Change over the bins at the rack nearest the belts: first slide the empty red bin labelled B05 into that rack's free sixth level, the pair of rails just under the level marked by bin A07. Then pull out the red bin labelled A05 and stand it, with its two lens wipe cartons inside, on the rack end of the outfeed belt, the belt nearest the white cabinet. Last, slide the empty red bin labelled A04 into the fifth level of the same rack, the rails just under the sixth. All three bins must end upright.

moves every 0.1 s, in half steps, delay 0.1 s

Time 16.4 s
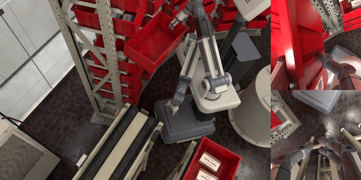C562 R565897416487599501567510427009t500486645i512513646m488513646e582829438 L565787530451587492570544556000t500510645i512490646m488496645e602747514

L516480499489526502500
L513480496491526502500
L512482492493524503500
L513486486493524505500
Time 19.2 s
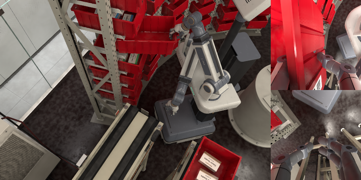C562 R565897416487599501567510427009t500486645i512513646m488513646e582829438 L559782500467591527589539476000t500510645i512491646m488495645e591744471

L437502466504518511500
L436504472504516511500
L433504477506514511500
L432504483506512513500
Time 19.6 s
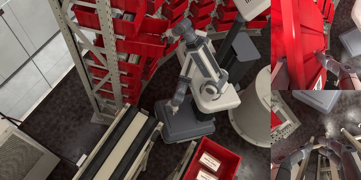C562 R565897416487599501567510427009t500486645i512513646m488513646e582829438 L545784494470589533585541466000t500510645i512491646m488495645e579746463

L433506489504510513500
L435510498504508511500
L434512504504506509500
L435514512
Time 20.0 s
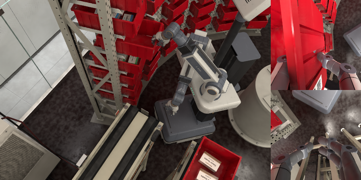C562 R565897416487599501567510427009t500486645i512513646m488513646e582829438 L530787493471588536582543462000t500510645i512491646m488495645e566748461

L437512519
L446508518
L455504514
L468502510
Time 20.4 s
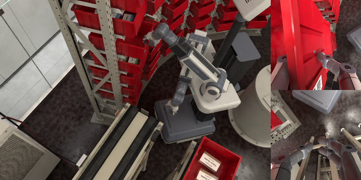C562 R565897416487599501567510427009t500486645i512513646m488513646e582829438 L518790496471588536582543461000t500510645i512491646m488495645e554749465

L479500506502500509500
L489498504
hold
hold
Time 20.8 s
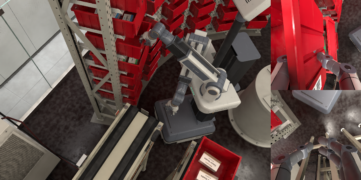C562 R565897416487599501567510427009t500486645i512513646m488513646e582829438 L514790497470588537581544461000t500510645i512491646m488495646e552750466

hold
L502500500502500498500t500486493i500510495m500502499
Lt500501500i500501500m500501500
Lt500502500i500499500m500499500
Lt500503500i500498500m500498500
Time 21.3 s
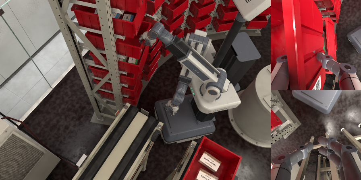C562 R565897416487599501567510427009t500486645i512513646m488513646e582829438 L514790497472589537582542461002t500511645i512490646m488494646e551749466

Lt500503500i500497500m500496500
Lt500508500i500492500m500489500
Lt500517500i500482500m500482500
Lt500522500i500477499m500473499
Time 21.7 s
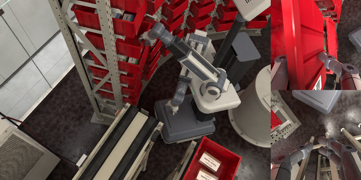C562 R565897416487599501567510427009t500486645i512513646m488513646e582829438 L514790497471588537582543461015t500517645i512484646m488487646e551750465

Lt500518500i500474498m500469498
Lt500511500i500488500m500484500
Li500497501m500496501
hold
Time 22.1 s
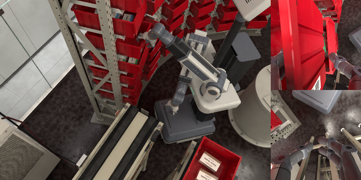C562 R565897416487599501567510427009t500486645i512513646m488513646e582829438 L514791497471588537582543462061t500538645i512460646m488459645e551750465

L504492501500498502500m500503501
L506484501499494504500
L510472502499488508500
L511458504496484511500
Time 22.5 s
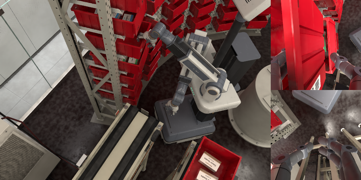C562 R565897416487599501567510427009t500486645i512513646m488513646e582829438 L515789497468588536582545464060t500539645i512462647m488462647e554748466

L518446503495482515500
L524438502495482517500
L537440499494482519500
L550450495494482519500
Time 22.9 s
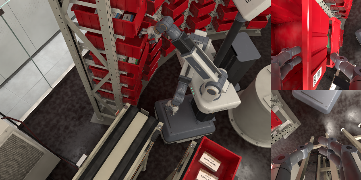C562 R565897416487599501567510427009t500486645i512513646m488513646e582829438 L519777497454584528580553473060t500539645i512462647m488462647e566740471

L559476489495486517500
L562506485493492513500
L549534487492496509500
L523556494
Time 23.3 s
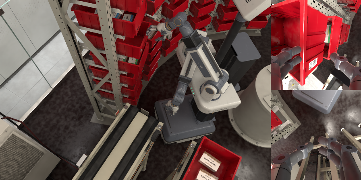C562 R565897416487599501567510427009t500486645i512513646m488513646e582829438 L531774495442579520576561477060t500539645i512462647m488462647e581744471

L491562502
L466550510
L446530516
L435512520
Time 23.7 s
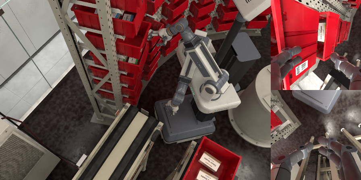C562 R565897416487599501567510427009t500486645i512513646m488513646e582829438 L528786496441579518575561477059t500539645i512463647m488462647e577753472

L431500522
L435496522
L446498518
L461498513
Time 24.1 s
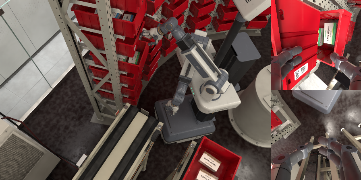C562 R565897416487599501567510427009t500486645i512513646m488513646e582829438 L513787500442579518576561477058t500539645i512463647m488463647e565752477

L478498508
L491498502i500498499
hold
Lm500498499
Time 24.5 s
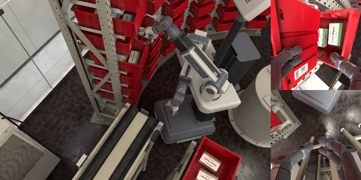C562 R565897416487599501567510427009t500486645i512513646m488513646e582829438 L509787501441579518575561477058t500539645i512464646m488463647e562752478

Li500497500m500499500
L506498499
L515500497
L526498493500500498500
L534492490501500494500i500501500
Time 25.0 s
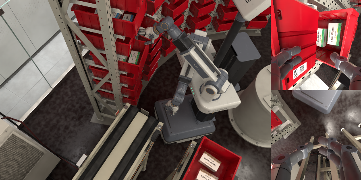C562 R565897416487599501567510427009t500486645i512513646m488513646e582829438 L512787500442579518576561477060t500539645i512461646m488462647e565752477

L534484490501502486500
L524478492500506478500
L516474493500506476500
L511474494500506478500
